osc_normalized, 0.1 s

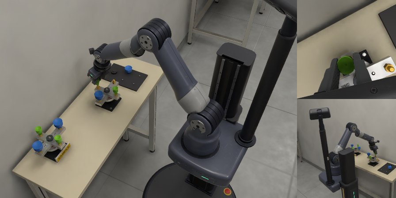R 26 -588 989, -3 -35 -94, -100 7 1, 26. Base. Camera 801 222 2062, -56 -37 -74, -55 84 0

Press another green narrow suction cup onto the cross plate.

[-0.002, 0.000, -0.016, 0.000, 0.000, 0.000, 0.68, 0.000, 0.000, 0.000]
